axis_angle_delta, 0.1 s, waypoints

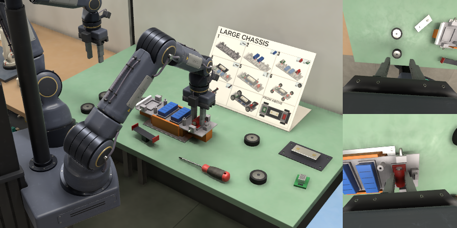R 534 -48 67, -2 -1 -100, 38 -93 1, 23. L 310 330 218, 0 0 -100, 37 -93 0, 48. Base. Camera -327 -1349 1101, 42 73 -54, 86 -51 -1

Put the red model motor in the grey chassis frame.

right position: 0.0 0.0 -0.1; rotation: 0.43 0.72 -0.54 0.9; gripper: 3.6
left position: 0.0 -0.1 0.0
base: 0.0 0.0 0.0
